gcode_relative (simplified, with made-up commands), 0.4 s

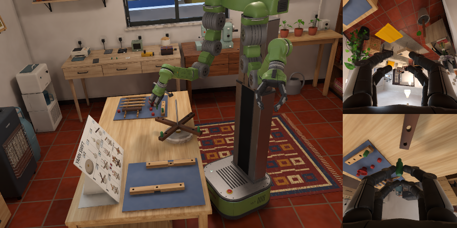R 561 -114 183, 26 -36 -89, 78 63 -3, 11, tips 18 -14 146, 18 13 147, -18 7 144, -18 -6 144. L 356 673 462, 54 47 -70, -66 75 0, 37, tips 19 27 146, 18 -26 146, -18 -26 146, -18 26 147. Base. Camera 1081 1455 1032, -32 -81 -50, -91 41 -7

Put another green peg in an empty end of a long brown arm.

T1 G91 G1 X2.3 Y12.8 Z-37.3 A-0.2 B0.1 C0.9 S0.0
T2 G91 G1 X0.0 Y0.0 Z0.0 A0.0 B0.0 C0.0 S36.8
